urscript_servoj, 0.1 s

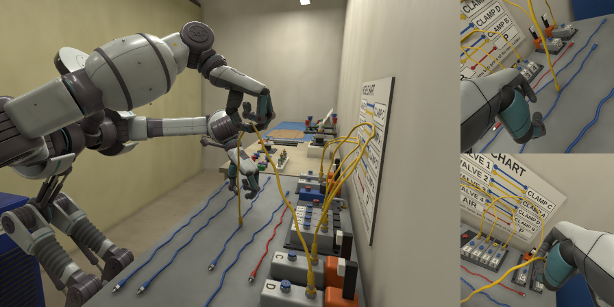R joints 142 45 -76 93 67 -87 51, 863 -220 329, 14 -1 -99, 99 -9 14, 0, tips 23 50 134, 28 65 136, 9 56 79. L joints 128 37 -85 106 67 -69 48, 783 -1 71, -1 0 -100, -90 43 1, 13, tips 24 -35 133, 26 -82 135, 9 -54 93. Torso joints 281. Base. Camera 1027 -892 433, -30 93 -22, 95 32 1
servoj([2.4780, 0.7854, -1.3270, 1.6273, 1.1709, -1.5138, 0.8870]) # right
rq_move(255) # right
set_thumb([0.023, 0.050, 0.134]) # right
set_index([0.028, 0.065, 0.136]) # right
set_middle([0.009, 0.056, 0.079]) # right
servoj([2.2301, 0.6410, -1.4869, 1.8573, 1.1607, -1.2079, 0.8392]) # left
rq_move(227) # left
set_thumb([0.024, -0.035, 0.133]) # left
set_index([0.026, -0.082, 0.135]) # left
set_middle([0.009, -0.054, 0.093]) # left
set_torso([0.281])
set_base([0.000, 0.000, 0.0000])

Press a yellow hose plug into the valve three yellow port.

set_thumb([0.025, 0.057, 0.131]) # right
set_index([0.029, 0.058, 0.133]) # right
servoj([2.2091, 0.6238, -1.4831, 1.8551, 1.1130, -1.2010, 0.9226]) # left
set_thumb([0.025, -0.035, 0.133]) # left
set_base([0.000, 0.000, -0.0001])
